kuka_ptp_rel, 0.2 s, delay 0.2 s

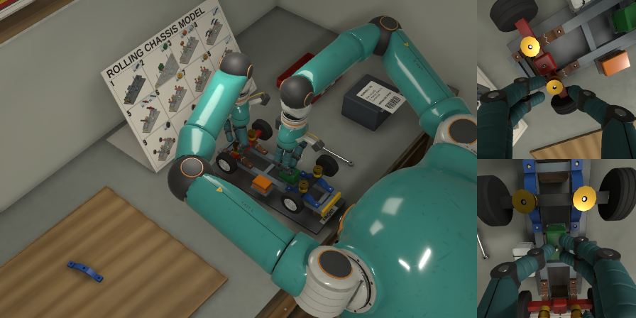R joints 117 53 -72 118 103 -90 -3, 390 -52 110, 0 1 -100, -8 100 0, 5, tips 0 -12 145, 12 11 146, -12 11 146. L joints 119 36 -71 78 -82 97 -137, 526 -10 128, 0 0 -100, -89 45 0, 29, tips 0 24 145, 12 -23 147, -12 -22 147. Torso joints 408. Base. Camera -257 808 1315, 46 -49 -74, -73 -68 -1

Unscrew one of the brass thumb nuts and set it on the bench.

R: GRIP(9.0)
R: SET_thumb({thumb_x 0.0, thumb_y 1.3, thumb_z -0.1})
L: PTP_REL {A1 -0.50, A2 -0.19, A3 -0.27, A4 0.10, A5 -0.45, A6 -0.54, A7 -0.51}
L: GRIP(29.4)
